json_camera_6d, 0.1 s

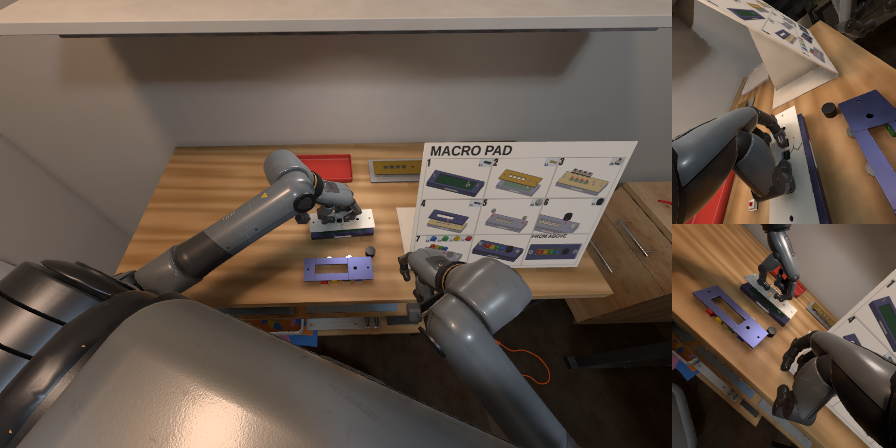R 161 131 541, 1 63 78, -16 -77 62, 9, tips 17 28 108, 26 64 109, 6 44 75, -13 41 66. L 8 -12 677, 2 55 83, -94 30 -18, 8, tips 17 -29 108, 25 -63 109, 6 -44 68, -13 -41 61. Head 22 56. Camera 596, 0 -56 -83
{"right": {"position": [0.161, 0.131, 0.541], "rotation": [-0.987, 0.132, -0.095, -0.162, -0.767, 0.621], "gripper": 0.009, "thumb": [0.017, 0.028, 0.108], "index": [0.026, 0.064, 0.109], "middle": [0.006, 0.044, 0.075], "ring": [-0.013, 0.041, 0.066]}, "left": {"position": [0.008, -0.012, 0.677], "rotation": [0.351, 0.776, -0.524, -0.936, 0.303, -0.178], "gripper": 0.008, "thumb": [0.017, -0.029, 0.108], "index": [0.025, -0.063, 0.109], "middle": [0.006, -0.044, 0.068], "ring": [-0.013, -0.041, 0.061]}, "head": [0.382, 0.978]}

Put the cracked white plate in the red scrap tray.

{"right": {"position": [0.161, 0.131, 0.541], "rotation": [-0.987, 0.132, -0.095, -0.162, -0.767, 0.621], "gripper": 0.009, "thumb": [0.017, 0.028, 0.108], "index": [0.026, 0.065, 0.109], "middle": [0.006, 0.044, 0.075], "ring": [-0.013, 0.040, 0.066]}, "left": {"position": [0.007, -0.017, 0.677], "rotation": [0.351, 0.776, -0.524, -0.936, 0.303, -0.178], "gripper": 0.005, "thumb": [0.018, -0.031, 0.107], "index": [0.025, -0.061, 0.108], "middle": [0.006, -0.044, 0.067], "ring": [-0.013, -0.041, 0.061]}, "head": [0.382, 0.978]}
